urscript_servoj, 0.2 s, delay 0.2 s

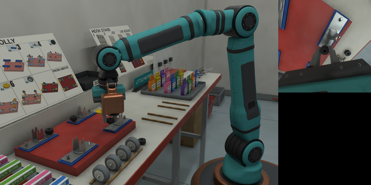R joints -46 5 100 0 75 -83, 508 464 80, 0 0 -100, -77 -64 1, 28. Base. Camera 38 1196 447, 41 -86 -30, -90 -43 -2
servoj([-0.8047, 0.0949, 1.7437, 0.0000, 1.3046, -1.4573])
rq_move(191)
set_base([0.000, 0.000, 0.0000])

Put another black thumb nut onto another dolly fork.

servoj([-0.8032, 0.0957, 1.7539, -0.0001, 1.2892, -1.4666])
rq_move(221)
